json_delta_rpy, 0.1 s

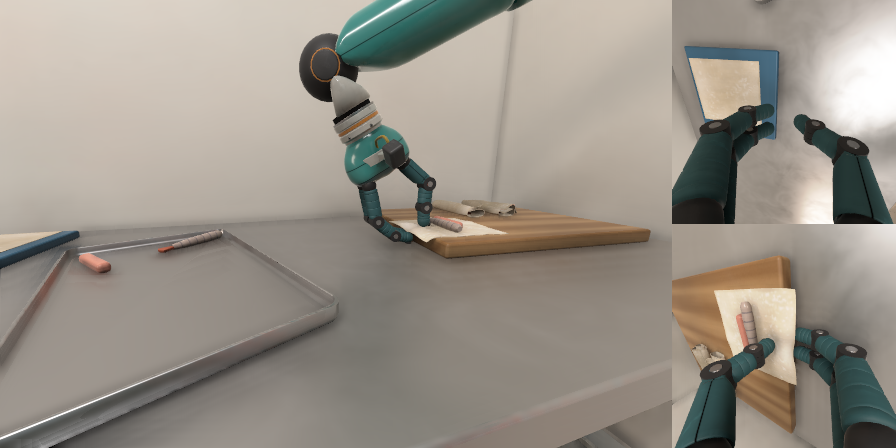R 512 -252 876, -5 -52 -85, 9 85 -53, 20, tips 0 -19 145, 12 18 147, -12 18 147. L 507 308 936, 19 0 -98, -98 1 -19, 21, tips 0 20 145, 12 -19 146, -12 -18 147. Base. Head -18 12. Camera 184 -29 958, 93 -30 -21, -31 -95 0

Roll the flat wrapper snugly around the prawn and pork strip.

{"right": {"position": {"x": 0.3, "y": -2.3, "z": -0.2}}}
